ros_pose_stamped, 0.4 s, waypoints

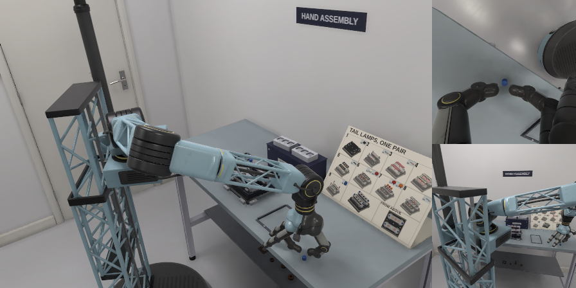R 641 -359 36, 0 0 -100, -85 53 0, 18, tips 0 -22 158, 30 124 157, 0 19 160, -30 124 157. Base. Camera 405 -1268 936, -1 89 -46, 99 -4 -10
pose: {position: {x: 0.6405, y: -0.3591, z: 0.0359}, orientation: {x: -0.486, y: 0.874, z: -0.002, w: 0.000}}
gripper: {position: 0.0176}
thumb: {thumb_x: 0.0000, thumb_y: -0.0215, thumb_z: 0.1582}
index: {index_x: 0.0303, index_y: 0.1245, index_z: 0.1572}
middle: {middle_x: 0.0000, middle_y: 0.0194, middle_z: 0.1604}
ring: {ring_x: -0.0303, ring_y: 0.1245, ring_z: 0.1571}
base: {forward: 0.0000, left: 0.0000, turn_left: 0.000}

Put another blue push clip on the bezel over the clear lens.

pose: {position: {x: 0.6403, y: -0.3547, z: 0.0121}, orientation: {x: -0.486, y: 0.874, z: -0.002, w: 0.001}}
gripper: {position: 0.0177}
thumb: {thumb_x: 0.0000, thumb_y: -0.0214, thumb_z: 0.1582}
index: {index_x: 0.0303, index_y: 0.1242, index_z: 0.1575}
middle: {middle_x: 0.0000, middle_y: 0.0195, middle_z: 0.1603}
ring: {ring_x: -0.0303, ring_y: 0.1241, ring_z: 0.1573}
base: {forward: 0.0001, left: 0.0000, turn_left: 0.000}
